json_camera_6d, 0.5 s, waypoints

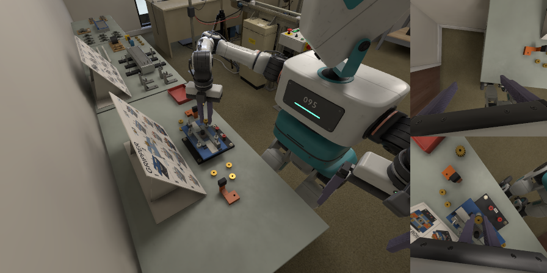R 3 -69 817, 5 68 73, 96 18 -23, 23. L 324 180 418, 5 68 73, -70 -50 51, 128. Base. Camera 651, -5 -68 -73
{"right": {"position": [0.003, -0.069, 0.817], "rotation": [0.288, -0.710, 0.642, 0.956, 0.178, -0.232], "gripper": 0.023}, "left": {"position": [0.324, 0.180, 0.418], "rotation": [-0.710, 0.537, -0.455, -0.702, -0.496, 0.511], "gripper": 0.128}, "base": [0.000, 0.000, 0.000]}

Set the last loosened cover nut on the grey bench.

{"right": {"position": [0.002, -0.087, 0.800], "rotation": [0.316, -0.704, 0.636, 0.947, 0.199, -0.251], "gripper": 0.000}, "left": {"position": [0.324, 0.180, 0.418], "rotation": [-0.710, 0.537, -0.455, -0.702, -0.496, 0.511], "gripper": 0.128}, "base": [0.000, 0.000, 0.000]}
